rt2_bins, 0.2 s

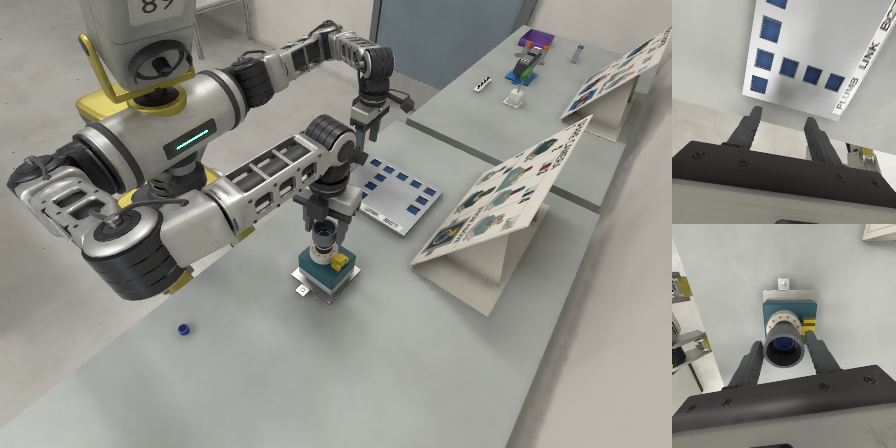R 398 42 142, 0 -1 -100, 99 15 -1, 56. L 293 368 107, 0 0 -100, 0 -100 0, 58. Base. Camera 637 -310 665, -34 55 -76, 82 57 5

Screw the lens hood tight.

0 127 128 127 128 128 128 133 128 128 128 128 128 128 120 128 128 128
